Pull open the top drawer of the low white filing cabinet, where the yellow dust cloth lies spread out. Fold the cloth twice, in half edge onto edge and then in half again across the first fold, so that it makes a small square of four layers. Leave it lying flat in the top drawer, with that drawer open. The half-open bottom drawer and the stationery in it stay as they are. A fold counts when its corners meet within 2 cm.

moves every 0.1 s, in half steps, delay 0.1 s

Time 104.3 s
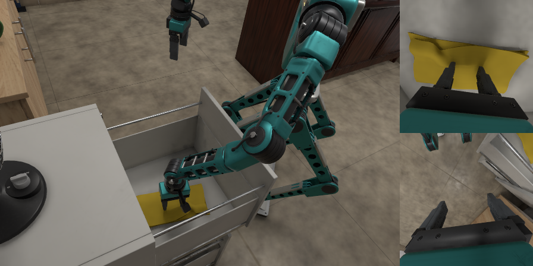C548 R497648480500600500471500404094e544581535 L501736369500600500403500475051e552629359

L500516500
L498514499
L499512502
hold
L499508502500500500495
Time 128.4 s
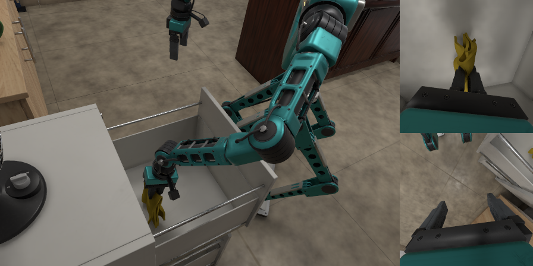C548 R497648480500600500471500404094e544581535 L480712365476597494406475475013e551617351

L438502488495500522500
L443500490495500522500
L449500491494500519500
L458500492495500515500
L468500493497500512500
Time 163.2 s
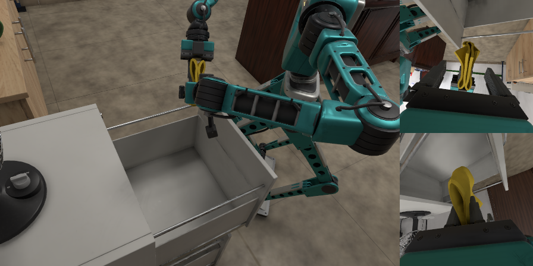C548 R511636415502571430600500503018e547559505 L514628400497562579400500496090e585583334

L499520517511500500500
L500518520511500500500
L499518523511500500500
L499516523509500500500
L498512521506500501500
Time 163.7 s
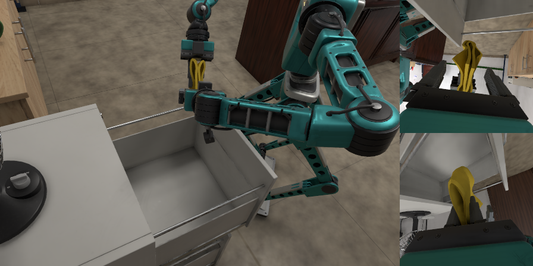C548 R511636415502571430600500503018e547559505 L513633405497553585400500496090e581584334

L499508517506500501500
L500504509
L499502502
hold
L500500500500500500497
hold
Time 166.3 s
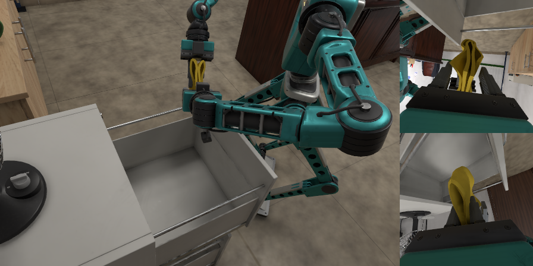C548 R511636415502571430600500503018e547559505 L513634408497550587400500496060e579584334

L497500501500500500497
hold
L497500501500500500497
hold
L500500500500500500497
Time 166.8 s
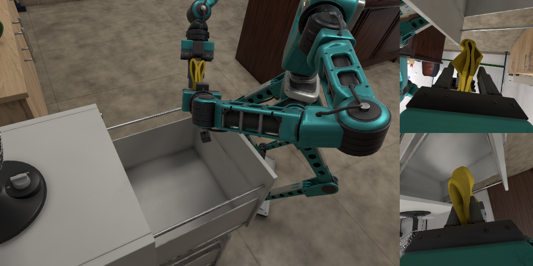C548 R511636415502571430600500503018e547559505 L512634408497550587400500496054e579584334

hold
L500500500500500500497
hold
L500500500500500500497
hold
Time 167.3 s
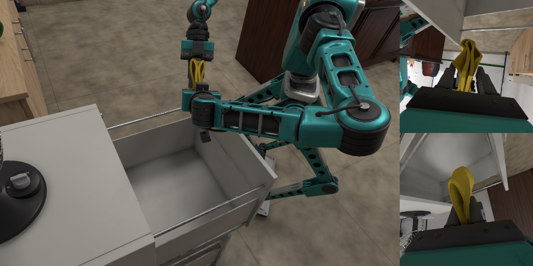C548 R511636415502571430600500503018e547559505 L512634408497550587400500496045e579584334

L500500500500500500497
hold
L500500500500500500497
hold
L500500500500500500497
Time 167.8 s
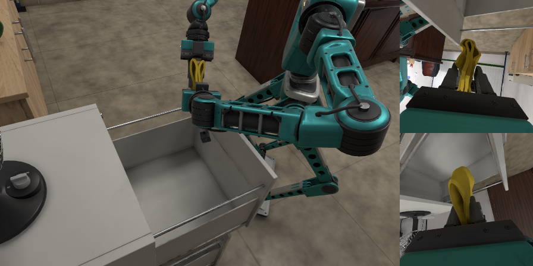C548 R511636415502571430600500503018e547559505 L512634408497550587400500496039e579584334

hold
L500500500500500500497
hold
hold
hold
L500500500500500500497
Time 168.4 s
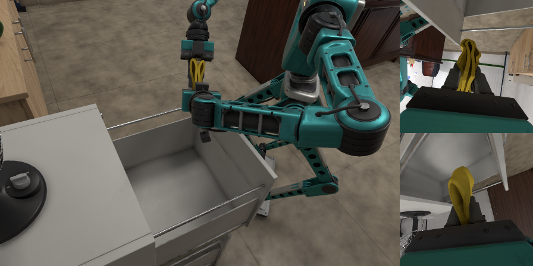C548 R511636415502571430600500503018e547559505 L512634408497550587400500496033e579584334

hold
L500500500500500500497
hold
L500500500500500500497
hold
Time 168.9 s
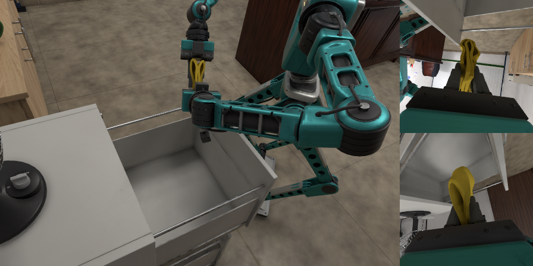C548 R511636415502571430600500503018e547559505 L512634408497550587400500496024e579584334

hold
hold
L500500500500500500497
hold
L500500500500500500497
hold
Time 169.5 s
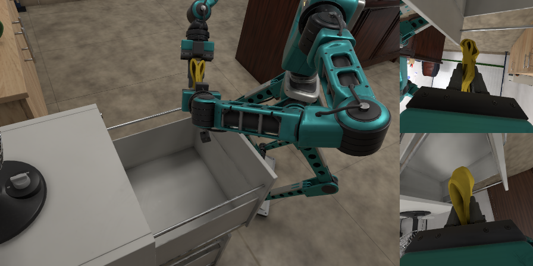C548 R511636415502571430600500503018e547559505 L512634408497550587400500496019e579584334

L500500500500500500497
hold
L500500500500500500497
hold
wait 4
R500498500494500499518 L501496498494502499500
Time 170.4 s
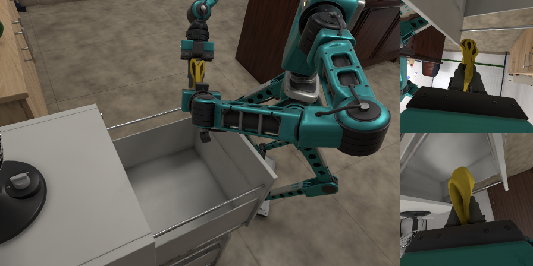C548 R511636415502571429600500503018e547559505 L512634408497550586400500496015e579584334

R499496497488500502500 L500492496489502500500
R498494495485500500500e487532534 L498492495485500500500
R499494493483502499500e486540537 L497490492482500501500
R496494494480502500500e488542536 L496488494480502500500
R498492490478500501500e489546535 L497488492478502499500
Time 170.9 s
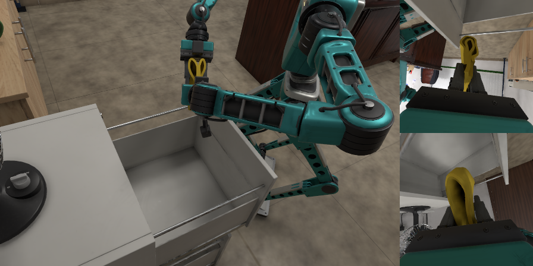C548 R511634414502560420600500502036e543567514 L511632406498562578400499498015e579583334

R498494488476500500500e492554534 L496488489476500500500
R498494490474502500500e493562532 L496488489474500500500
R498494490474502500500e496564529 L497490492474502500500
R496494489473502501500 L497490492476502500500
R497496488474502500500 L497490492476502500500
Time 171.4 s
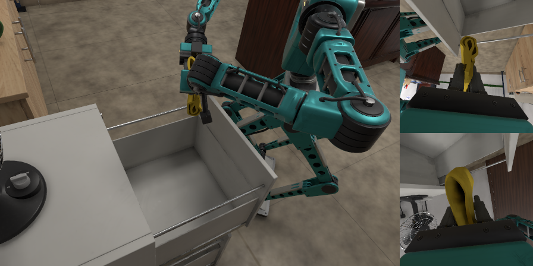C548 R510633410501536407600500501036e542584522 L510629403499580560400500499015e576583335

R496496489476502500500 L497490492478502501500
R498498490480502500500 L497492492480500500500
R497498492482502501500 L497494492480500500500
R497498492482500501500 L498494495483502499500
R498500495487500501500 L500496496487502499500
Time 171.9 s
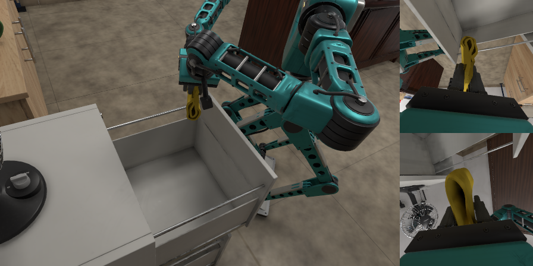C548 R509632408500519402600500500036e544600523 L510627402500590544400500500015e571582335

R501498503494500499500
R502498512498500499512
R501496518
R501496522500500500524 L500500500
R501494527
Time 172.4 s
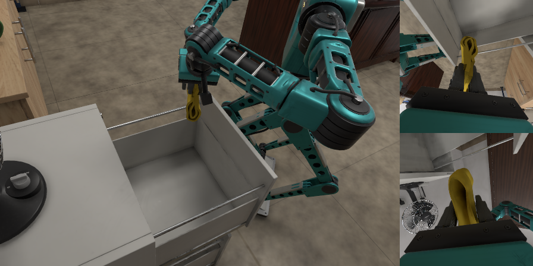C548 R509631411500517401600500500052e544601527 L510626401500590543400500500015e570582336

R501494529500500500521
R500494530 L498498499496500500500
R501494533500500500516 L497500497491500500500
R500492535 L496500498487500501500
R500490535500500500513 L497498497485498500500
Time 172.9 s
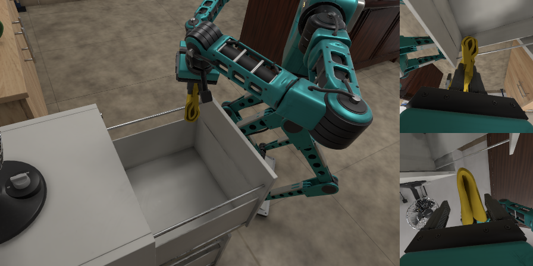C548 R509629421499517402600500499090e545599535 L509626401500594535400500500015e568582336

R502490536 L495498496482498501500
R502490536 L496500494480498500500
R501490533 L494498493480498500500
R501490533 L494498493478498499500
R500490530 L493498495478498499500
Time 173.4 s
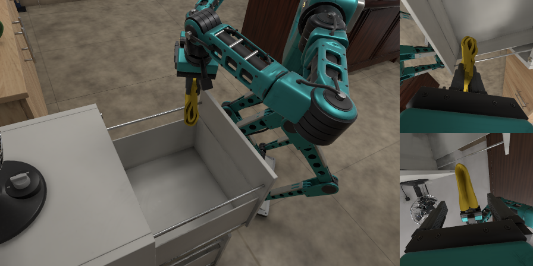C548 R509626431499517402600500499094e547596544 L508626399500599517400500498015e561582338

R501490529 L493498495480498500500
R500490524 L495498496482500501500
R499492523 L497498497484500502500
R498494519 L497498497487498501500
R500496515 L497498497489498500500
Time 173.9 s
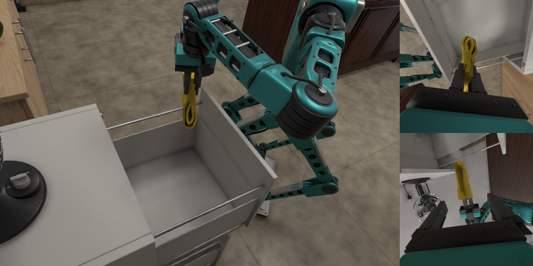C548 R509624437499517402600500499094e549594549 L507625398499600503400499497015e554582341

R500498509
L501500498498500499500
L501500498
hold
hold
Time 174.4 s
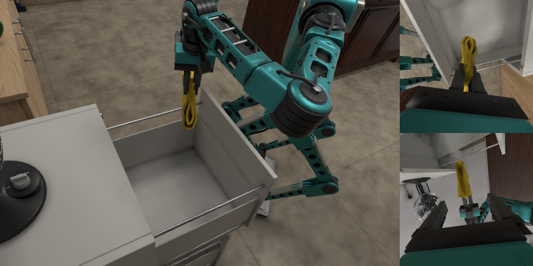C548 R509624438500517402600500500094e550594550 L507625398500600500400500497015e553582341

hold
hold
hold
hold
hold
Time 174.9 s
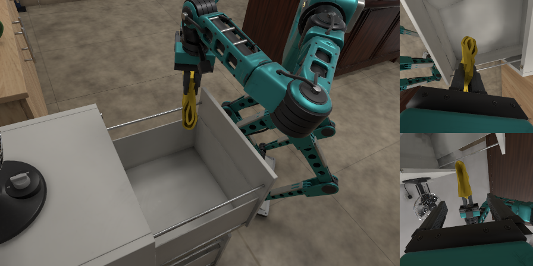C548 R509624438500517402600500500094e550594550 L507625398500600500400500497015e553582341

hold
hold
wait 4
R500500500502500501500 L496508498
R499502502504500500500 L494518498499500502500
R499502502504500500500 L493524495
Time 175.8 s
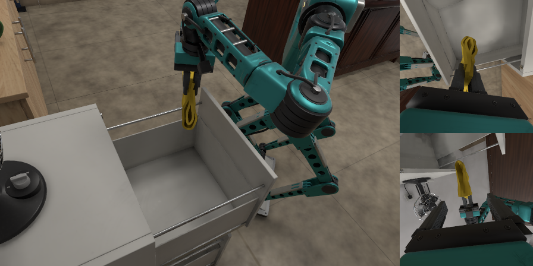C548 R509624438500518402600500500094e549593550 L506627397499600500400499497015e553583341

R499502502504500500500 L492526492501500503500
R499502502506498501500 L491530492501498503500
R499504502506498501500 L491532492500498504500
R498504504507500499500 L489534491
R498504504509500500500 L488534488500500504500
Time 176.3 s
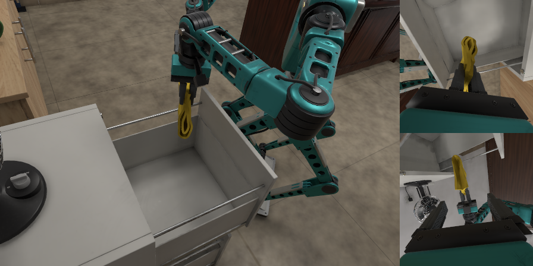C548 R508625439500524403600500500094e549589549 L503636395497600500400497496015e555583340

R499504502509500500500 L484538487500498504500
R499502502509500500500 L482542486500498504500
R498504504509500500500 L482542486498500506500
R498504504511500500500 L482542486498500506500
R500506504511498500500 L482542486500498504500
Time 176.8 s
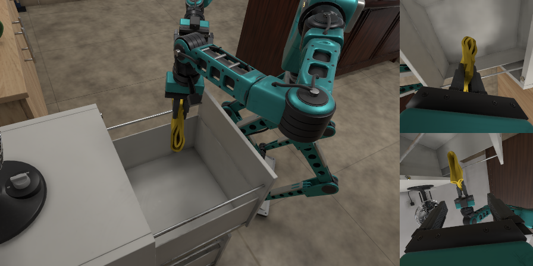C548 R508626440500532405600500500094e548583548 L499646391493600499400493495015e555584340

R498504504509498500500 L483542484500498504500
R498504504511500500500 L481544483499498506500
R500506504511500500500 L479544482501498507500
R500506504511500500500 L479546482501498507500
R498506506511500500500 L478546481499498506500
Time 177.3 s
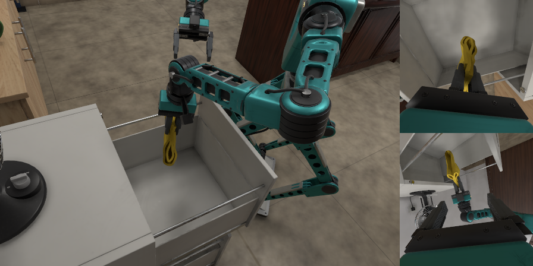C548 R508628441501542409600500501094e547576546 L494660386487599500401487493015e555586340

R498504506511500500500 L478546480499500506500
R498506504512498498500 L476544479500500509500
R498504504511498500500 L473542477500498511500
R498506506511500500500 L473542477500498511500e489502506
R499506506512500498500 L474540475500498511500
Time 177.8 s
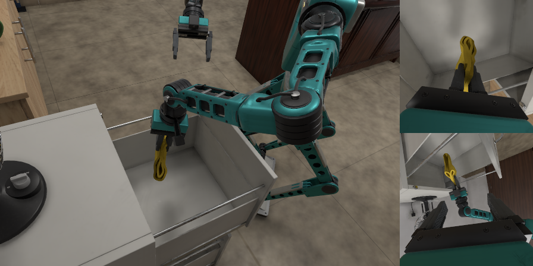C548 R507629442501550414600500502094e547570543 L487671381481598499402481493015e552588342

R498504504511500500500 L474540474499498513500
R498504504511500500500 L475542472498498510500
R498504504511498500500 L473542473498498510500
R498504506511498500500 L471540476500498511500
R499504506511500500500 L473540477500498511500
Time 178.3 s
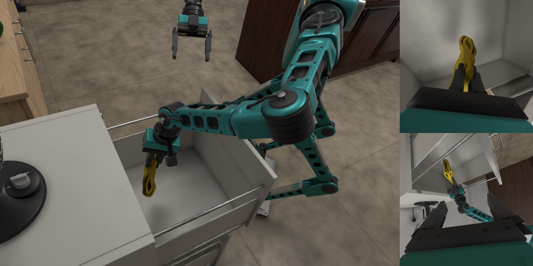C548 R507630443502560420600500502094e547563538 L479684373471596497405471491015e549591344

R499504506511500500500 L476540479500500511500
R498504504509500500500 L478538481500500509500
R498504504509500500500 L476536485499498508500e481512514
R500504504509500500500 L477534488499498508500
R499502502509498500500 L477532492500500509500
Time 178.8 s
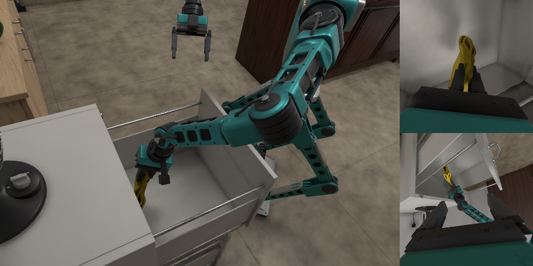C548 R506631445502567426600500502094e548559535 L473695368463593496408463491015e544595347

R499502502509498500500 L483534495499500506500
R498502504509500500500 L482532496499500506500
R500502504506500501500 L481530498499498506500
R498502504506500501500 L481528498
R498504504 L482524501500500504500
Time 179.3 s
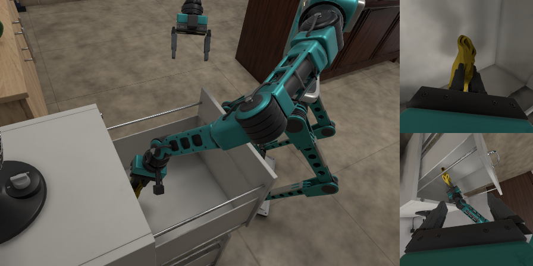C548 R506632446502572430600500503094e548555531 L468703367459591496410458490015e539601352

R499502502504500500500 L487520501
R501502503504500500500 L489518500498500504500
L500516500
L512514503
L523516501500500500500
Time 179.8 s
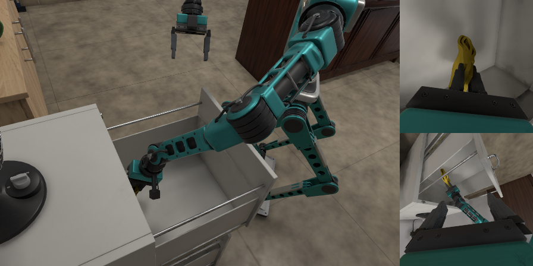C548 R506632446502574433600500503094e548554530 L467709367457590495411456491015e538605354

L532522501501500498500
L537528501
L541532501501500498500
L544536504
L544538504499500497500
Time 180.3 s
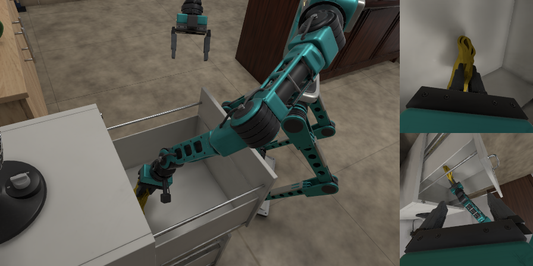C548 R506632446502574433600500503094e548554530 L476715368458591496410458491015e541608353

L543538506500500496500
L541536505
L542534503501500498500
L542534503501500498500
L537532505501500498500
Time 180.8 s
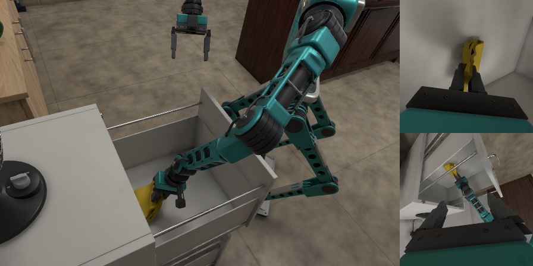C548 R506632446502574433600500503094e548554530 L488726369460592496409460490015e545613353

L533530504499500497500
L530526502499500497500
L523520501501500498500
L513510501
L504504500
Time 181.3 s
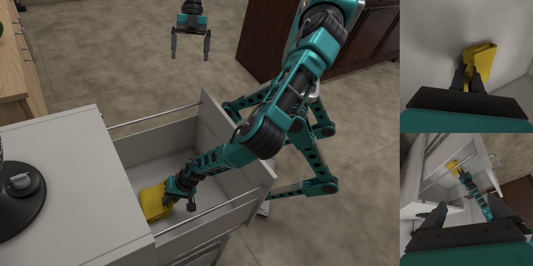C548 R506632446502574433600500503094e548554530 L496733370462592496408462490015e547617354

hold
L500500500
L500500500500500500509
L506498501501500498500
L513498499499500497521
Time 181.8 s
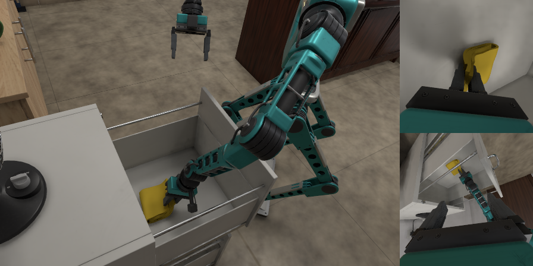C548 R506632446502574433600500503094e548554530 L497733370463593496408463490028e547617353

L515498500499500497500
L518498504502500496515
L523496503502498494500
L525496502501496494511
L526498500500496491500
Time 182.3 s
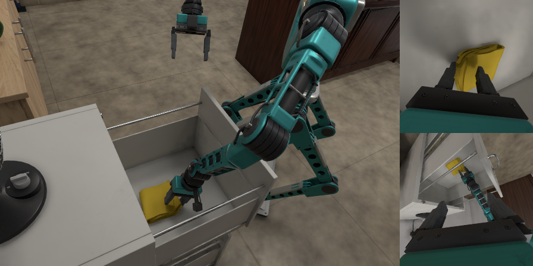C548 R506632446502574433600500503094e548554530 L503732371467594496406467488056e548615352

L527498503500496489504
L521496502502494490500
L517496501502494490500
L511494500500494489500
L507492503500494489500
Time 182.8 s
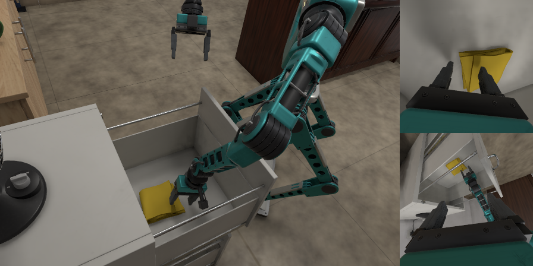C548 R506632446502574433600500503094e548554530 L508730371477597496404477483060e547613351

L505490504502494490500
L503490503502494490497e486486503
L501490503502494490500
L501490503501494492500
L503490503501494492500
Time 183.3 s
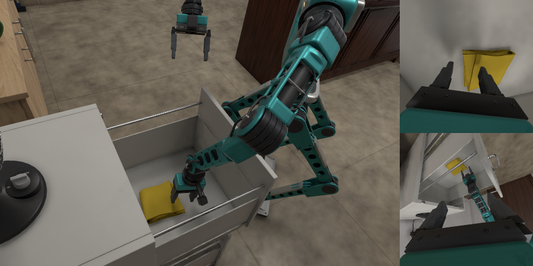C548 R506632446502574433600500503094e548555530 L508728372485599497404485478057e544609351

L501490503501496494497
L498490504502496494500
L500492504502496496497
hold
hold
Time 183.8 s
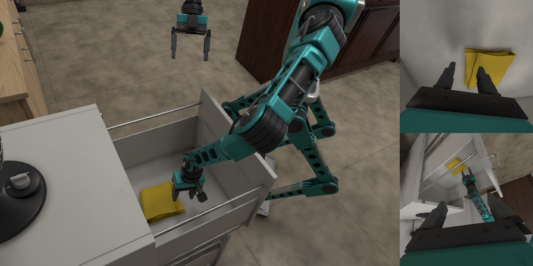C548 R506632446502574433600500503094e548554530 L508726373489599497404489474051e544608351

hold
L499504497500500500497
L498508495
L496512494499500502497
L495512491498498504500
L495514491498498504497
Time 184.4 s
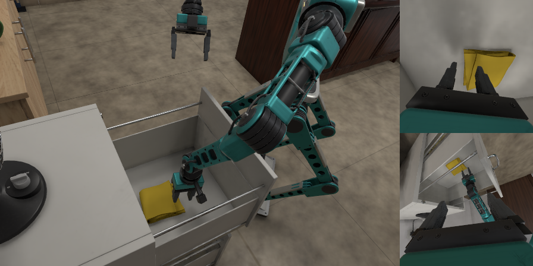C548 R506632446502574433600500503094e548554530 L508728372488599497404487474045e544610352

L495516491498498504500
L494516493500498504497
L493514491500498504500
L495514491498498504497
L494514493
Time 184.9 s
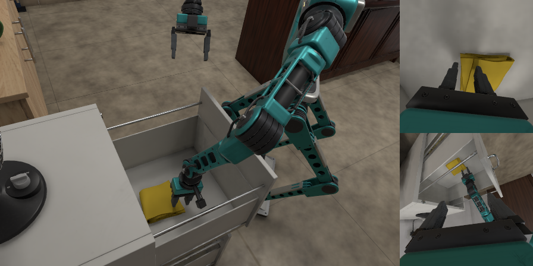C548 R506632446502574433600500503094e548554530 L506732369484599496405484472036e544613353

L496512494499498502497
L498508495
L498504499499500502497
hold
hold
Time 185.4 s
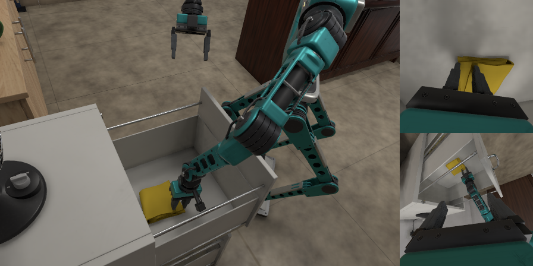C548 R506632446502574433600500503094e548554530 L505734368483598495406482471030e543614354

hold
L498502499
L496504498
L496504498501500498503
L496506498
L496508498500500500497
